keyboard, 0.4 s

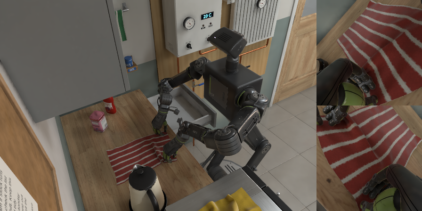R -67 1074 1076, 19 97 14, -74 24 -63, 10, tips 15 34 125, 21 59 125, 4 60 125, -13 60 122, -27 62 110. L -26 1076 885, 5 100 0, 97 -5 22, 10, tips 15 -34 124, 21 -59 125, 4 -60 125, -13 -60 122, -28 -62 109. Base. Camera 2002, -6 62 78, 100 9 0

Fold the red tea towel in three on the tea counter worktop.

R> a1 w9 i1 index -1 0 -1 L> d15 r1 w14 l1
